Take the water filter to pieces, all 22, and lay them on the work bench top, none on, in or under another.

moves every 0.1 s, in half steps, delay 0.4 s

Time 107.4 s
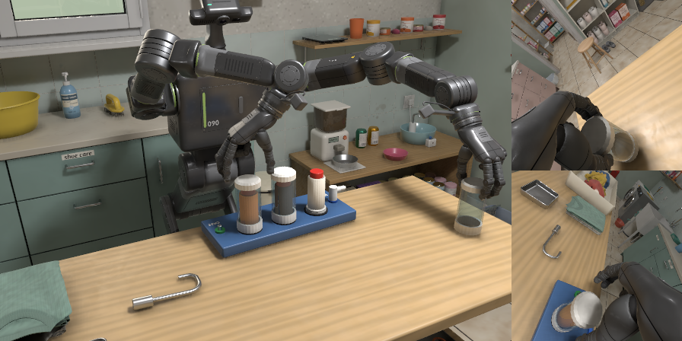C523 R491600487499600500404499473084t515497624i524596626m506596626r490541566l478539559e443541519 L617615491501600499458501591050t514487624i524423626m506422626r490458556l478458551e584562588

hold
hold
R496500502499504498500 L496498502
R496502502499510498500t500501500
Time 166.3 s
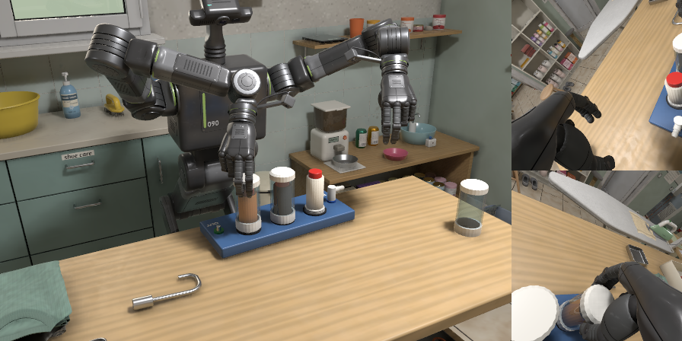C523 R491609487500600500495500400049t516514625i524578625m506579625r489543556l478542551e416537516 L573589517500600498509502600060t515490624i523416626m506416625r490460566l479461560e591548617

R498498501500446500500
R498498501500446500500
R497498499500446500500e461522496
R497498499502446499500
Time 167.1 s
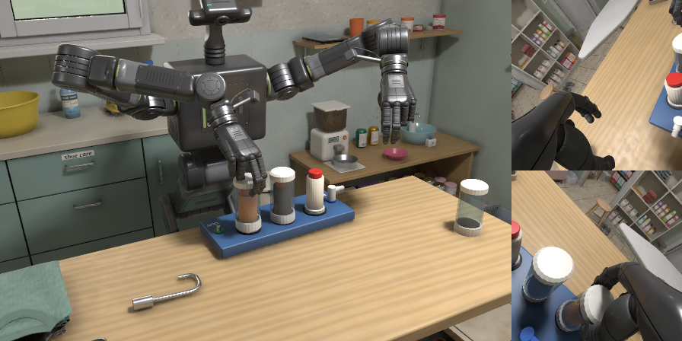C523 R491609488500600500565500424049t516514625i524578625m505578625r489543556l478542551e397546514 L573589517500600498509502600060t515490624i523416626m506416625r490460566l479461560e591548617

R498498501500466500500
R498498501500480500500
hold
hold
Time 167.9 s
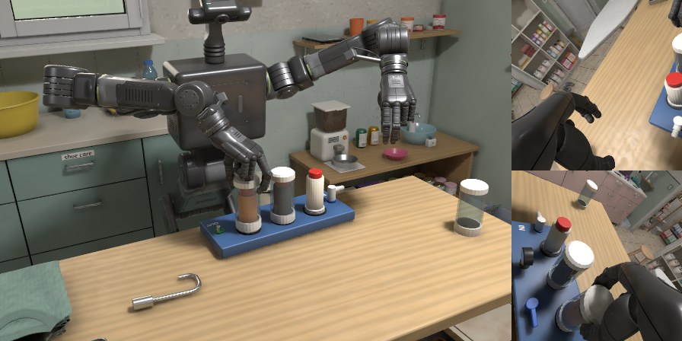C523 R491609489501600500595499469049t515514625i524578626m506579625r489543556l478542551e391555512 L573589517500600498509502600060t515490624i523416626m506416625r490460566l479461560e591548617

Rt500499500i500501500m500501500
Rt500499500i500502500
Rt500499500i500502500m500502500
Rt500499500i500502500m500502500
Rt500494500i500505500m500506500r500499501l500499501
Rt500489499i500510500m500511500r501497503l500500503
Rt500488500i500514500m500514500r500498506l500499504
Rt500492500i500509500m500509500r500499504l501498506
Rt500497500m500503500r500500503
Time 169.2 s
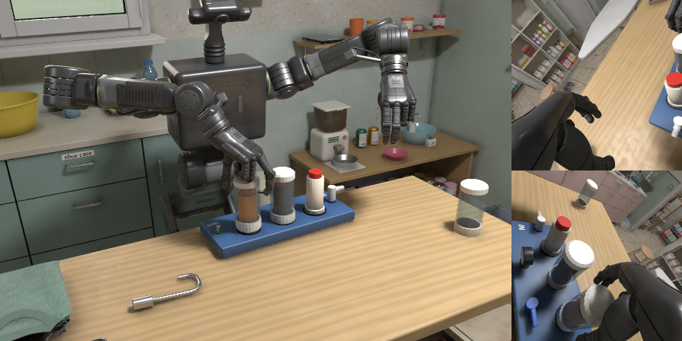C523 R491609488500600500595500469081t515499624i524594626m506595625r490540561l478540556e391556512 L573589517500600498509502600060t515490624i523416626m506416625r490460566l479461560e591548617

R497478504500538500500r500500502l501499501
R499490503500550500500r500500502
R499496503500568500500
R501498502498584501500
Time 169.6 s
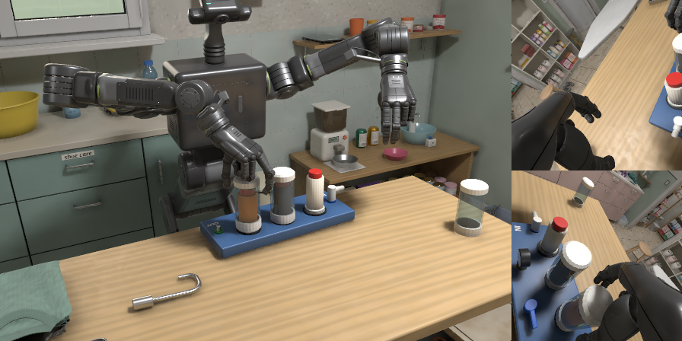C523 R491607488501600500593500463080t515499624i524594626m506594625r490540564l478540559e391555512 L573589517500600498509502600060t515490624i523416626m506416625r490460566l479461560e591548617

R501498502498596501500e568444513
R500498500500600500500
R498498501500602500500
R498498501500602500500e599466514
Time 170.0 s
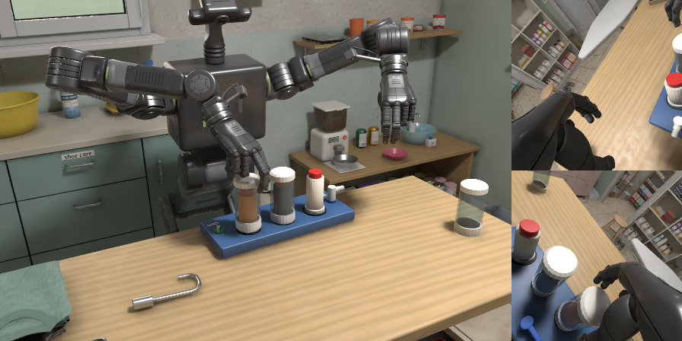C523 R491606488501600501571500430080t515499624i524594626m506594625r490540566l479539560e394547515 L573589517500600498509502600060t515490624i523416626m506416625r490460566l479461560e591548617

R498498501500602500500
R496496502501602502500
R497498504501602502500
R497500504501602502500
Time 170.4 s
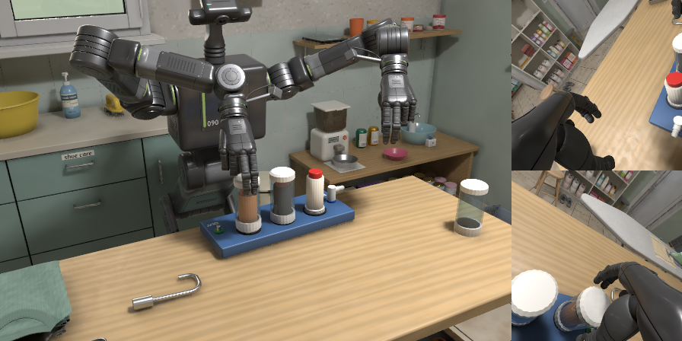C523 R491606488501600500510500401080t515499624i524594626m506594625r490540566l479539560e409537517 L573589517500600498509502600060t515490624i523416626m506416625r490460566l479461560e591548617

R497500504500600500500e582518508
R496500502500600500500
R498498501500600500500
R498500501502600499500
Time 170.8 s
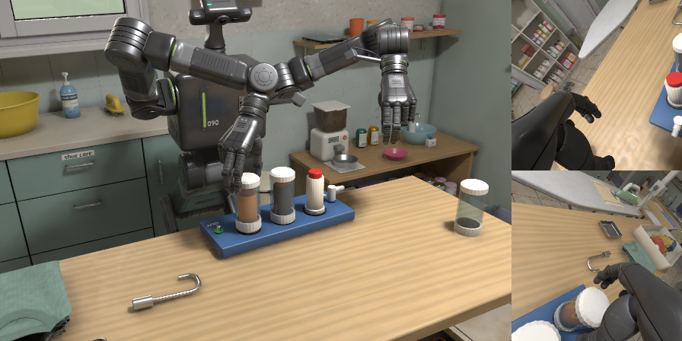C523 R491605487500600499443500418080t515499624i524594626m506594625r490540566l479539560e428535519 L573589517500600498509502600060t515490624i523416626m506416625r490460566l479461560e591548617

R498500501502582499500
R496502500500562500500
R496510502500548500500e521522497
R496518502500538500500
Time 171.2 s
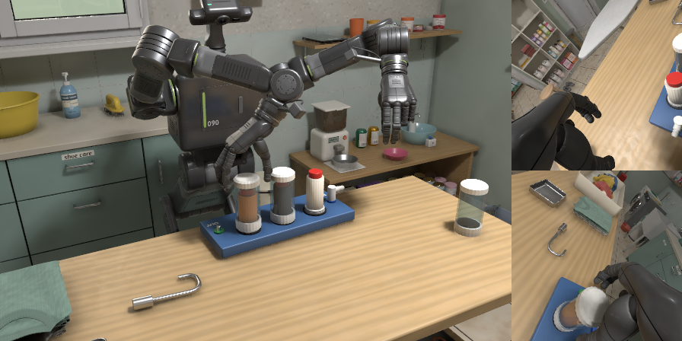C523 R490605487500600499403500475080t515499624i524594626m506594625r490540566l479539560e442539520 L573589517500600498509502600060t515490624i523416626m506416625r490460566l479461560e591548617

R497516504500522500500
R496506502500508500500
hold
Rt500503500i500498500m500498500
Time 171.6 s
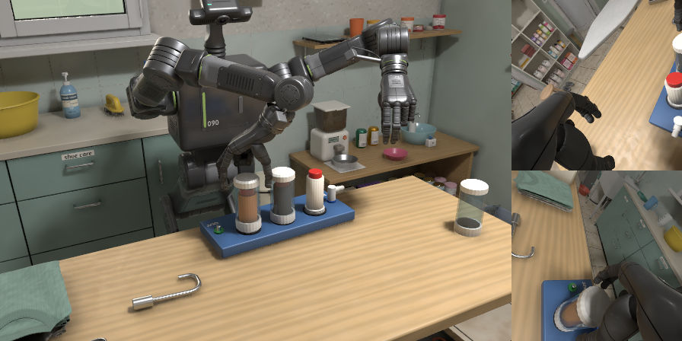C523 R490607487500600500402500518080t515499624i524594626m506594625r490540566l479539560e448546519 L573589517500600498509502600060t515490624i523416626m506416625r490460566l479461560e591548617

Rt500506500i500496500m500495500
Rt500506500i500496500
Rt500506500i500496500m500495500
Rt500506500i500496500m500495500
Rt500505500i500496500m500495500
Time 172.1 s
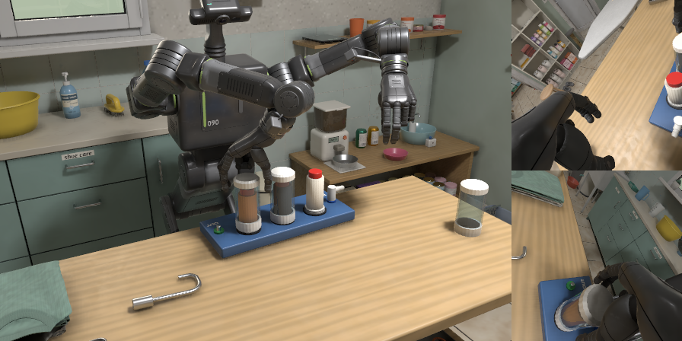C523 R490609488499600500403499525079t515499624i524594626m506594625r490540566l479539560e449547518 L573589517500600498509502600060t515490624i523416626m506416625r490460566l479461560e591548617

Rt500505500i500495500m500495500
Rt500505500i500495500m500495500
Rt500505500i500495500m500495500
Rt500504500i500495500m500495500
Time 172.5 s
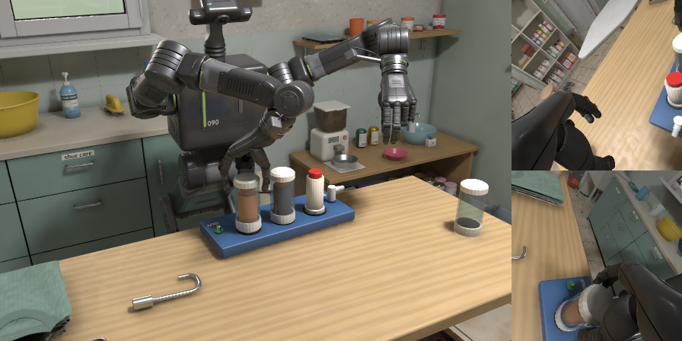C523 R490609488499600500403500525066t515507624i524589626m506588625r490540566l479539560e449547518 L573589517500600498509502600060t515490624i523416626m506416625r490460566l479461560e591548617

Rt500499500i500495500m500495500
Ri500495500m500499500
Rt500506500i499498500m500497499
Rt501521498i499493499m500492498r500501498l500500498
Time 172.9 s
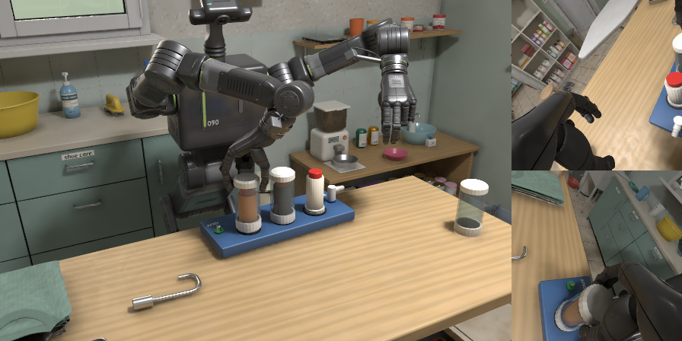C523 R490609488500600500403500524055t515512624i524583626m506582625r490540566l479539560e449547518 L573589517500600498509502600060t515490624i523416626m506416625r490460566l479461560e591548617

Rt502533493i498487498m500486496r500500497
Rt503536491i499484497m499484495l501500497
Rt503536491i499482497m499482495r500500497l501501497
Ri498481497r500500497
Rl501500498
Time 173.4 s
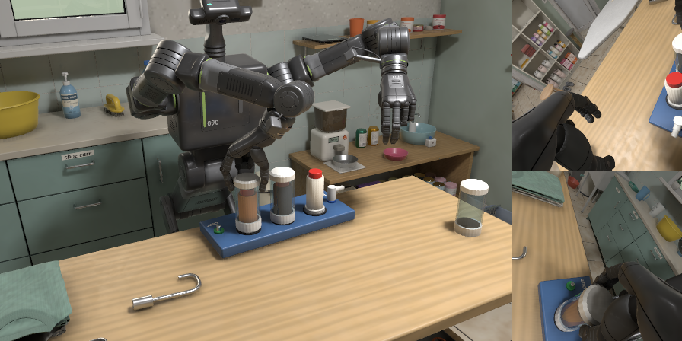C523 R490609488500600500403500524052t515512624i524579626m506579625r490540566l479539559e449547518 L573589517500600498509502600060t515490624i523416626m506416625r490460566l479461560e591548617

Rt503535490r500500497l500500498
hold
Rt503536490r500501497l500500498
hold
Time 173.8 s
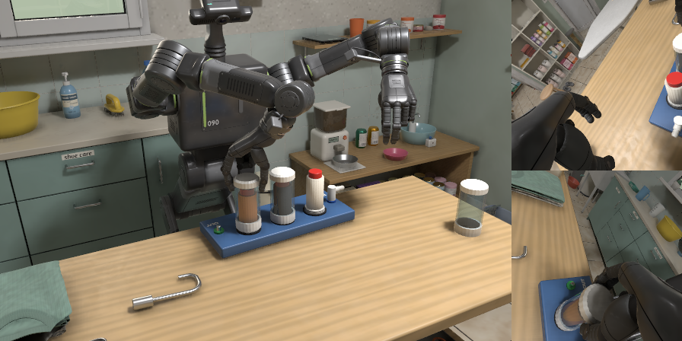C523 R490609488500600500403500524049t515514625i524579625m506578625r490540562l479540556e449547518 L573589517500600498509502600060t515490624i523416626m506416625r490460566l479461560e591548617

Rr500501498l500501498
R495498503
hold
Rr500501499l500501499
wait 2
R494498501500490500500t502536490r499501499
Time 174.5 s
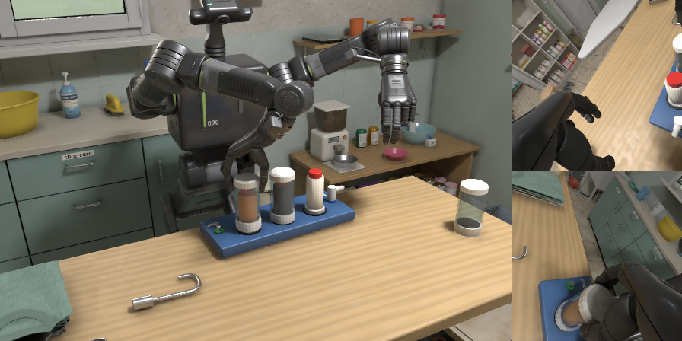C523 R490609488500600500403500524049t515514624i524579626m505578625r490541557l479540552e449547518 L573589517500600498509502600060t515490624i523416626m506416625r490460566l479461560e591548617

R494500501500478500500
R495500503500462500500
R496500502500452500500
R494500501500446500500
R494500501500444500500e483476507
R496498500500444500500
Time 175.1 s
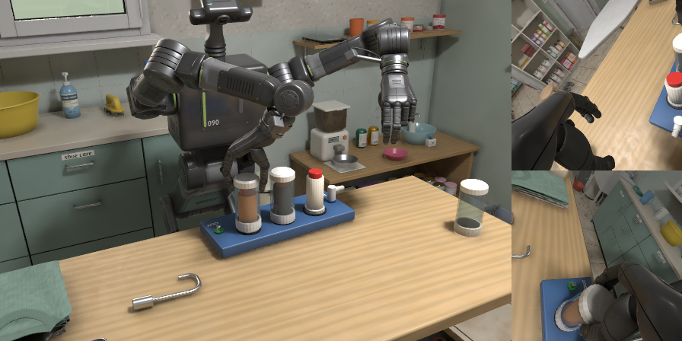C523 R490609487500600500402500518049t515514624i523578626m505577625r490542556l478541551e448546519 L573589517500600498509502600060t515490624i523416626m506416625r490460566l479461560e591548617

R496498502500444500500
R496498502500444500500
R498498501500444500500
R498500501500444500500
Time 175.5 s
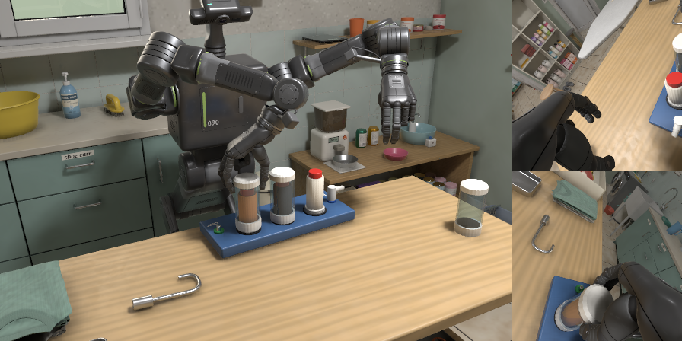C523 R490609487500600499401500483049t515513624i523578626m505577625r490543556l478541551e444542519 L573589517500600498509502600060t515490624i523416626m506416625r490460566l479461560e591548617

R498500501500444500500
R498500501500446500500
R496498502500446500500e453504485
R496498500500444500500
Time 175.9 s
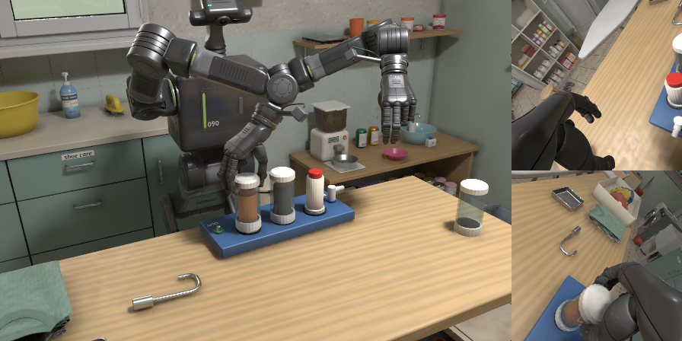C523 R490609487500600500415500447049t515514624i523578626m505577625r490543556l478541551e439538520 L573589517500600498509502600060t515490624i523416626m506416625r490460566l479461560e591548617

R497500499500444500500
R498498501500446500500t500536490r500501500
R496498502500446500500
R496500502500444500500
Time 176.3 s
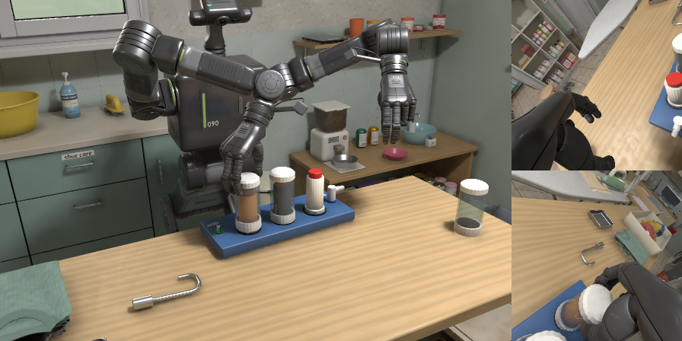C523 R490608487500600499441499419049t515514624i523579626m505578625r490543556l478541551e431537519 L573589517500600498509502600060t515490624i523416626m506416625r490460566l479461560e591548617

R496500502500444500500
R496500502502446499500
R495500503502446499500
R495500503501446497500
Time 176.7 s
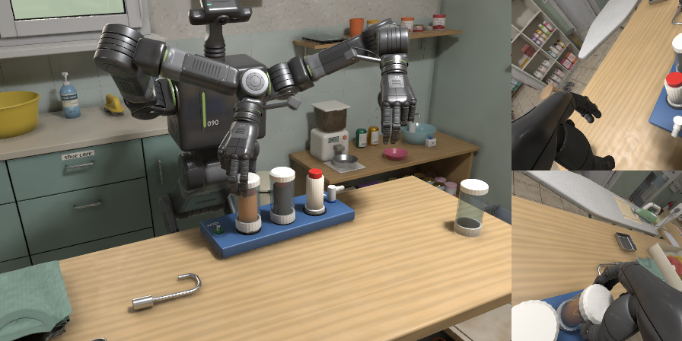C523 R491608487500600500476500403049t514514624i523579626m505578625r490543556l478541551e421537517 L573589517500600498509502600060t515490624i523416626m506416625r490460566l479461560e591548617

R496500502500446500500e448518496
R496500502500446500500
R496500502500444500500
R496500502502444499500
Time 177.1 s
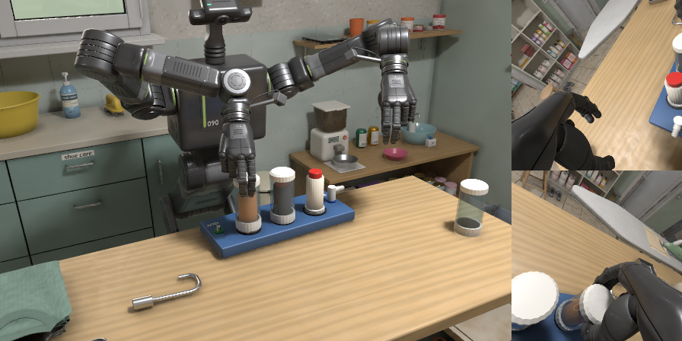C523 R491608488500600500514500401049t514514624i524579626m505578625r490543556l478541551e410540515 L573589517500600498509502600060t515490624i523416626m506416625r490460566l479461560e591548617

R496500502502446499500
R496500502502446499500t503535490m501483495e467524498
R496500505500446500500
R497500504500446500500
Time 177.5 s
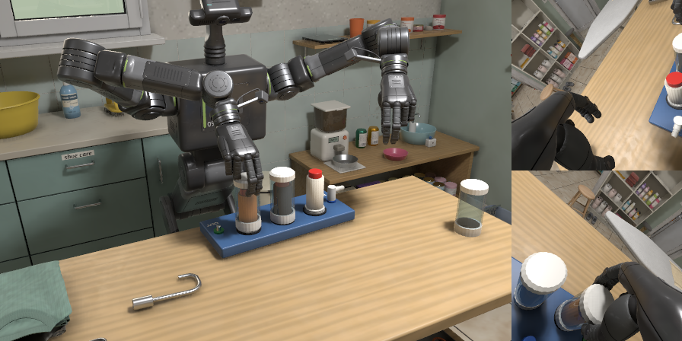C523 R491608488500600499551499414049t513515624i524579626m505578625r490543556l478541551e400544514 L573589517500600498509502600060t515490624i523416626m506416625r490460566l479461560e591548617

R497500504503448501500
R497498504503456501500
R497498504502466499500t504534491i498481496m500481495
R497498504502482499500
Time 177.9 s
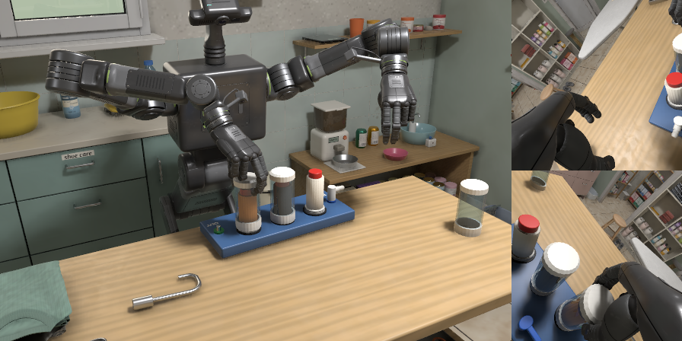C523 R491608488500600499579499439049t513515624i524579626m506579625r490543556l478541551e393549514 L573589517500600498509502600060t515490624i523416626m506416625r490460566l479461560e591548617

hold
hold
R498498505501500502500
Rt504526495i498486498m500486497
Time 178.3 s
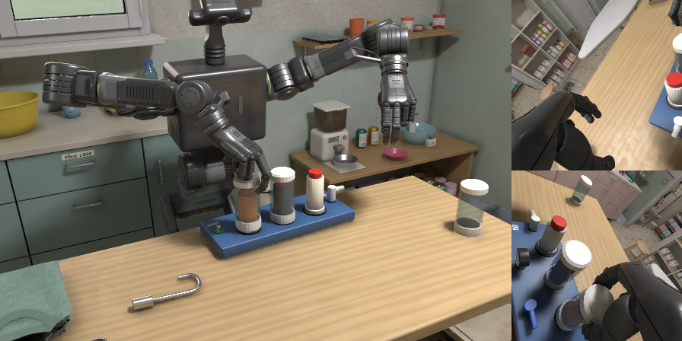C523 R491608488501600499594499466049t513515624i524579626m506579625r490543556l478541551e390555512 L573589517500600498509502600060t515490624i523416626m506416625r490460566l479461560e591548617

Rt501509499i499495499m500495499
Rt500499500i500501500m500501500
Rt500499500i500501500m500501500
R497500504t500498500i500502500m500501500
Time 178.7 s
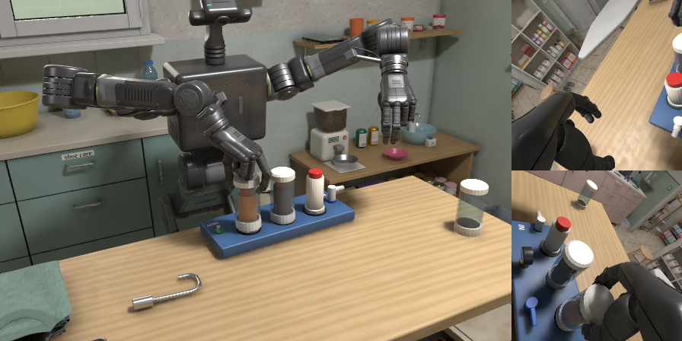C523 R491608488501600499595499469049t513515624i524579626m506579625r490543556l478541551e390555512 L573589517500600498509502600060t515490624i523416626m506416625r490460566l479461560e591548617

Rt500498500i500502500m500502500
Rt501494500i500505500m501505500r500499501l500499501
Rt502490500i500510500m501511500r500500503l501498503
Rt502487500i500513500m501515500r500499504l501498505
Rt501491500i500508500m500509500r500497505l501499503
Rm500502500r500498506l500500502
Ri500499500r500500503l500500502
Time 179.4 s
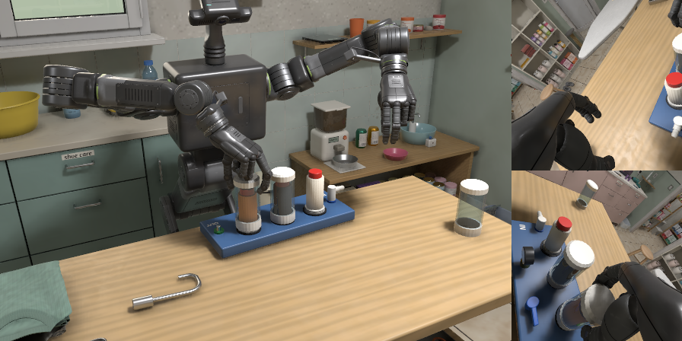C523 R491608489500600500595500469058t513511624i524584626m506583626r490543556l478541551e390555512 L573589517500600498509502600060t515490624i523416626m506416625r490460566l479461560e591548617

R498494501500502500500r500501503
R499484503500514500500r500500502
R499476503500528500500t501501500l500500502
R501478502500540500500e509460513
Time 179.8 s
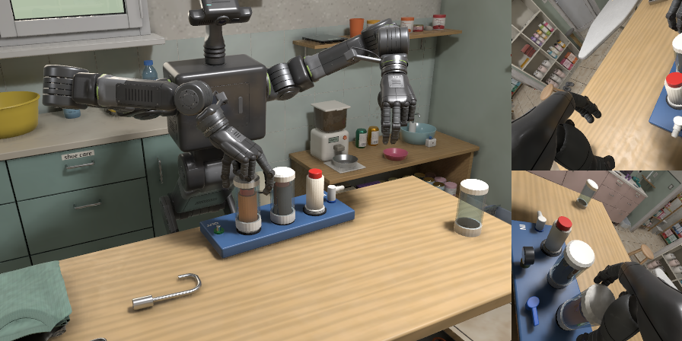C523 R491609489500600500595500469081t514499624i524595626m506596626r490540562l479539555e391555512 L573589517500600498509502600060t515490624i523416626m506416625r490460566l479461560e591548617

R501488502500550500500r500500501
R499496503500568500500l501500501
R498498501500584500500
R497498499498596501500
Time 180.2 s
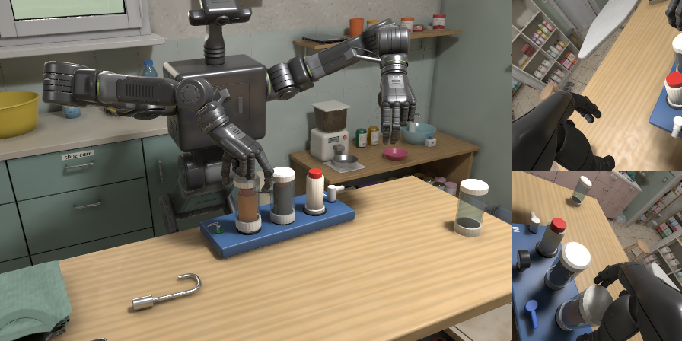C523 R491606489500600500592500460080t514499624i524594626m506594626r490541565l478539557e391553513 L573589517500600498509502600060t515490624i523416626m506416625r490460566l479461560e591548617

R500498500498602501500e585448513
R500498500498606501500
R500496500500606500500
R498498501500606500500
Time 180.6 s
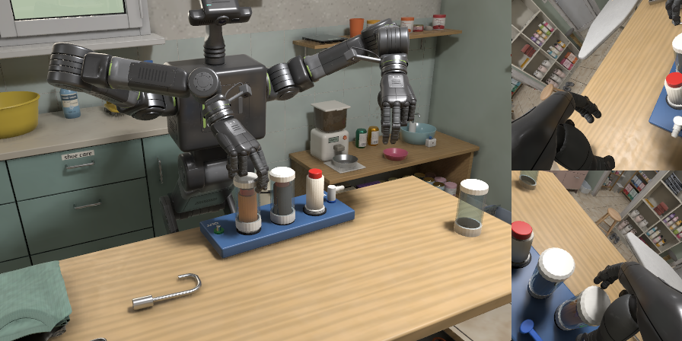C523 R491605488500600501565500424079t515500624i524594626m506594626r490541566l479539559e396544515 L573589517500600498509502600060t515490624i523416626m506416625r490460566l479461560e591548617

R497500504500606500500e603488514
R497500504501606502500
R497498504501606502500
R496500502501606502500
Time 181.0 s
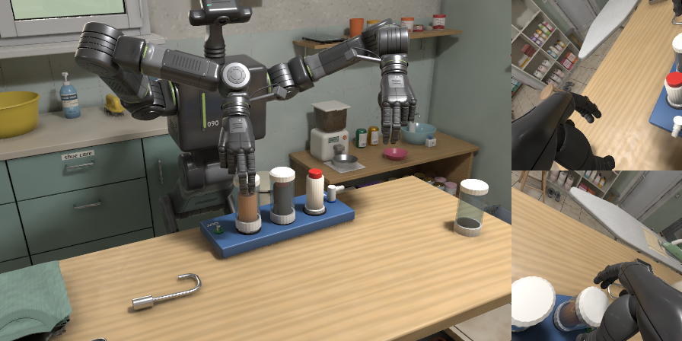C523 R491605487501600500499500400079t515500624i524594626m506594626r490541566l479539559e414536518 L573589517500600498509502600060t515490624i523416626m506416625r490460566l479461560e591548617

R496502502500606500500
R498502501500606500500
R498500501500602500500e556540499
R499498503500586500500
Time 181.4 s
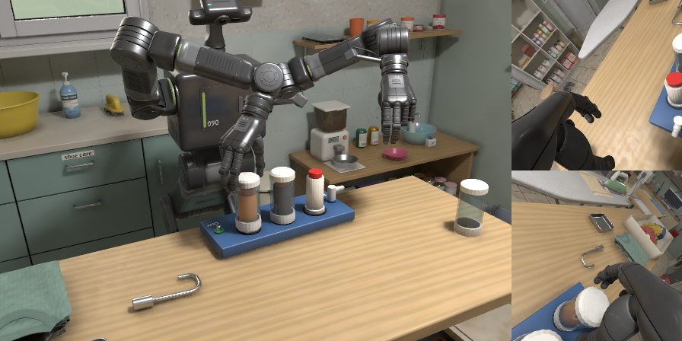C523 R491605487500600499432500426079t515500624i524594626m506594626r490541566l479539559e433535520 L573589517500600498509502600060t515490624i523416626m506416625r490460566l479461560e591548617

R496498502500568500500e532518505
R496508500500550500500
R495518498500538500500
R496520500502524499500
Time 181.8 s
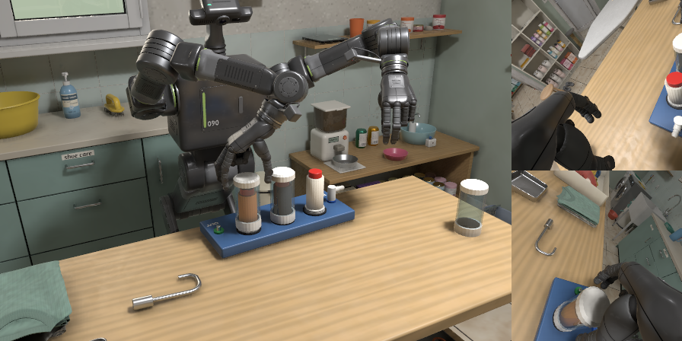C523 R490605487500600500400500491079t515500624i524594626m506594626r490541566l479539559e446543520 L573589517500600498509502600060t515490624i523416626m506416625r490460566l479461560e591548617

R496510500
hold
Rt500503500m500499500
Rt500506500i500496500m500496500
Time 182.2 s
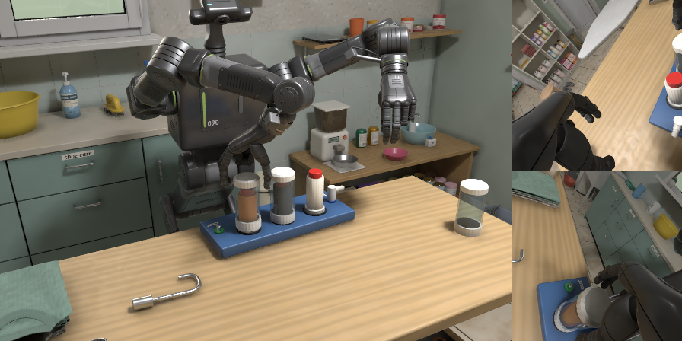C523 R490607487499600500405499530079t515500624i524594626m506594626r490541566l479539559e450547519 L573589517500600498509502600060t515490624i523416626m506416625r490460566l479461560e591548617

hold
Rt500506500i500496500m500496500
Rt500505500i500496500m500495500
Rt500505500i500496500
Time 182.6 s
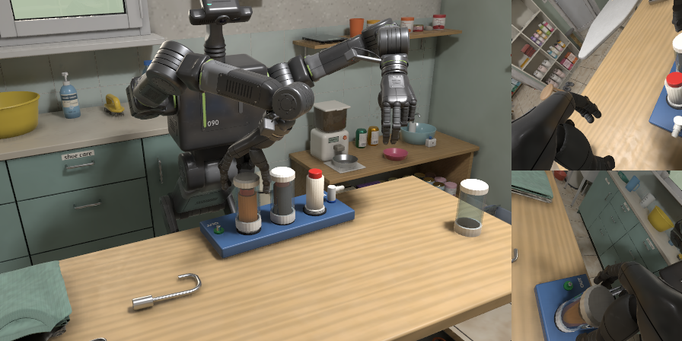C523 R489609487499600500406499535079t515500624i524594626m506594626r490541566l479539559e450548519 L573589517500600498509502600060t515490624i523416626m506416625r490460566l479461560e591548617

Rt500505500i500496500m500495500
Rt500505500i500496500m500495500
Rt500504500i500496500m500495500
Rt500499500i500496500m500495500
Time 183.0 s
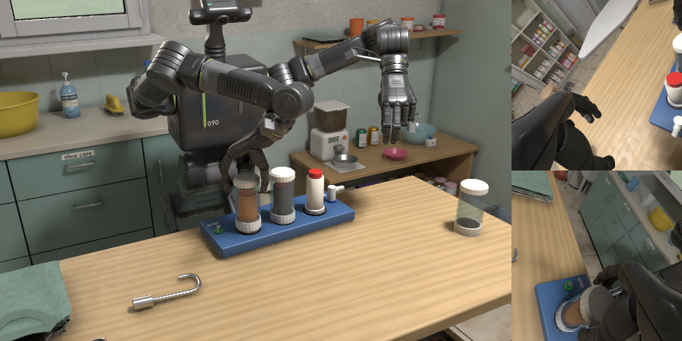C523 R489609487499600500406499534067t515507624i524589626m506589626r490541566l479539559e450548519 L573589517500600498509502600060t515490624i523416626m506416625r490460566l479461560e591548617

Ri500496500m500494500
Ri500495500m500494500
Ri500495500m500494500
Ri500495500m500500499
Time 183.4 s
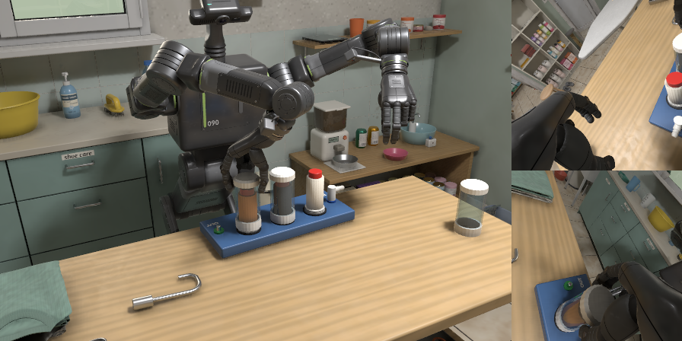C523 R490609487500600500406499534057t515511624i524584626m506583626r490541566l479539559e450548519 L573589517500600498509502600060t515490624i523416626m506416625r490460566l479461560e591548617

Ri500495500
Rt500511499i500495499m500493498r500500499
Rt501524497i499489498m500486497r500500497l500500498
Rt502536493i498483497m500481495
Rt502535492i498483496r500500497l501500497
Rt502536491i498481496m499480494r500500497
Rl501501498
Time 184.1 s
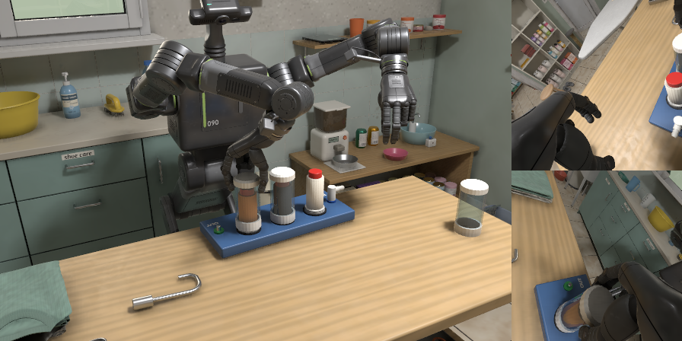C523 R489609487499600500406499535052t515511624i524577626m506578625r490541566l479539559e450548519 L573589517500600498509502600060t515490624i523416626m506416625r490460566l479461560e591548617

Rr500500497l500500498
R498496501500492500500e504492507
R496492500500482500500r500500497l500500498
R497492499498466501500
R497494499500454500500
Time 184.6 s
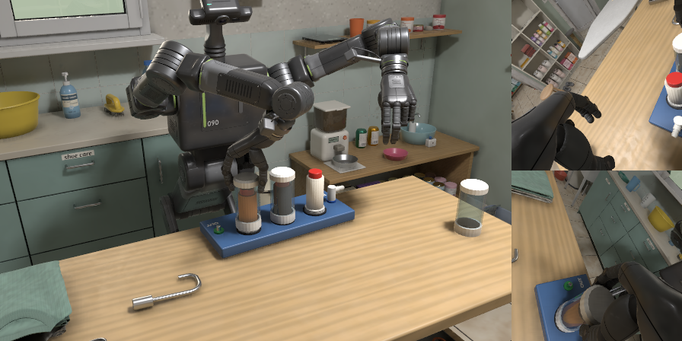C523 R489609487500600500406499535049t515513624i524577625m506577625r490540561l479540555e450548519 L573589517500600498509502600060t515490624i523416626m506416625r490460566l479461560e591548617

R498492501499448498500r500501498l500501498
R498492501499446498500
R498492501500448500500
R498492501500446500500r499501499l500501499
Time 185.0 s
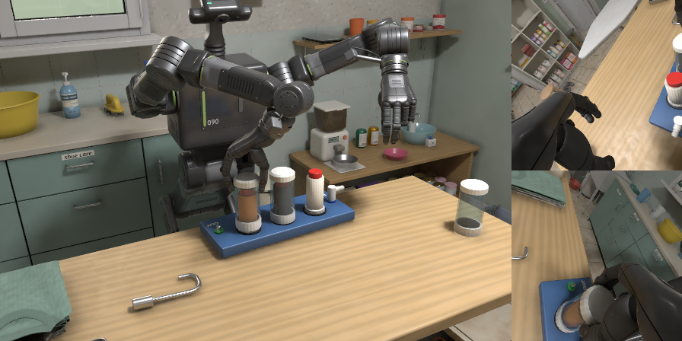C523 R489609487499600500402499519049t515513624i524577625m505577625r490540559l479540553e450546520 L573589517500600498509502600060t515490624i523416626m506416625r490460566l479461560e591547617

R498492501500448500500
R498492501499446498500e475474509
R499492503499448498500r500502499
R498492501500448500500e467486498
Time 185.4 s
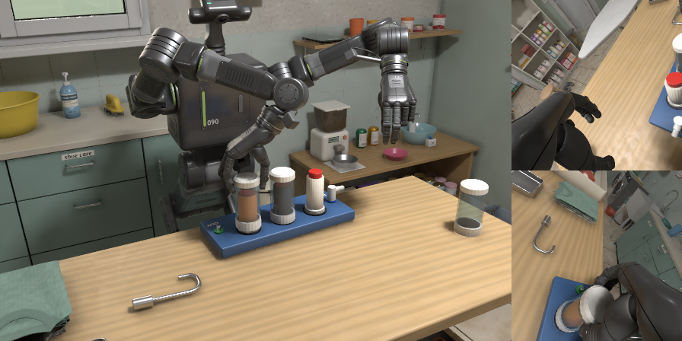C523 R490608487499600500402500482049t515513624i524577625m505577626r490541557l479541551e446541521 L573589517500600498509502600060t515490624i523416626m506416625r490460566l479461560e591547617

R498492501500448500500e460500485
R498492501499446498500
R498490501499446498500
R498490501500448500500
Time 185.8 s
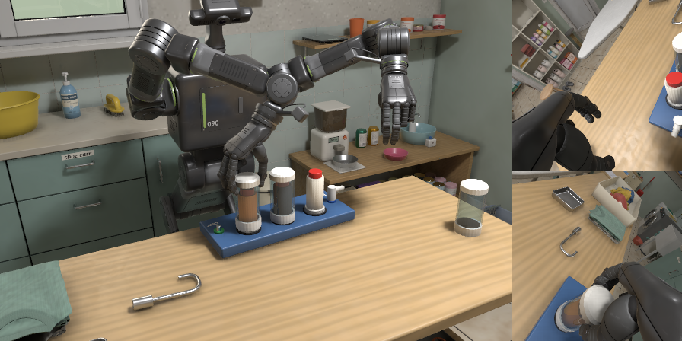C523 R490608487500600500415500447049t516513624i524577625m505577626r490543556l478542551e441536522 L573590517500600498509502600060t515490624i523416626m506416625r490460566l479461560e591548617

R498490501500448500500
R498490501499448498500
R498490501499446498500
R499490503499446498500
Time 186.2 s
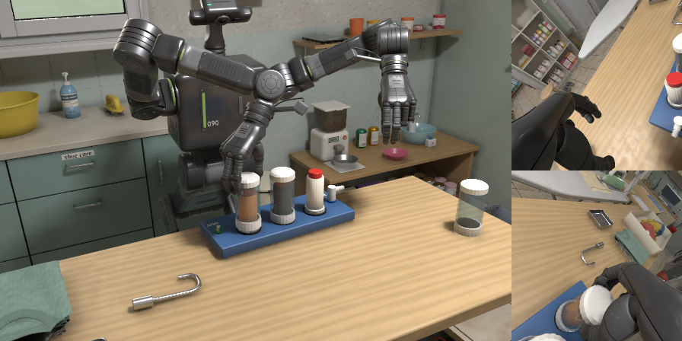C523 R491608487500600500441500420049t516513624i524577625m505577626r490543556l478541551e432535520 L573589517500600498509502600060t515490624i523416626m506416625r490460566l479461560e591548617

R499490503500446500500
R499490503500448500500
R499490503500448500500
R499490503499448498500e448510496
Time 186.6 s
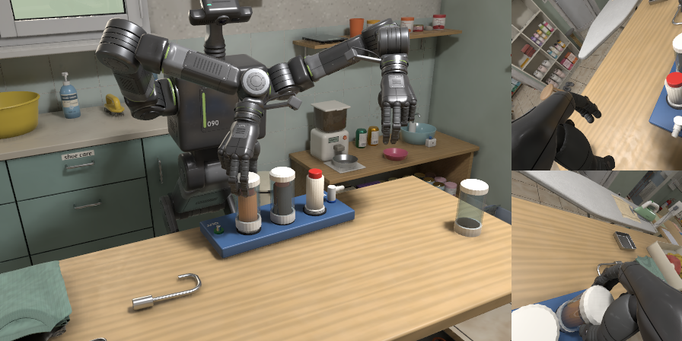C523 R491608487500600500474500403049t516512624i524577625m505577626r490543556l478541551e423535518 L573589517500600498509502600060t515490624i523416626m506416625r490460566l479461560e591548617

R498490501501446497500t501535491
R498490501502446499500
R498490501500446500500
R498490501499448498500
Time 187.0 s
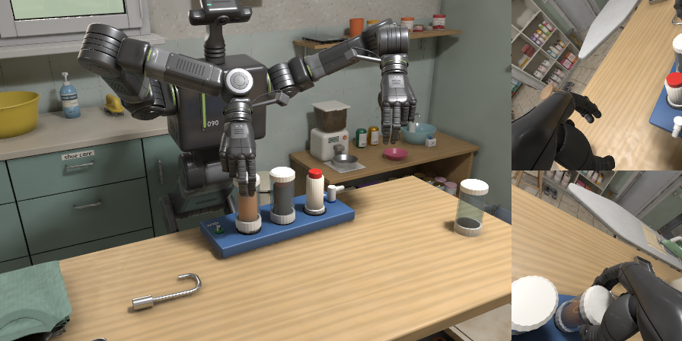C523 R491608487500600500511500401049t516512624i524577625m505577626r490543556l478541551e413537517 L573589517500600498509502600060t515490624i523416626m506416625r490460566l479461560e591548617

R498490501499448498500e460520497
R498490501502448499500
R499490503502446499500
R499490503502446499500
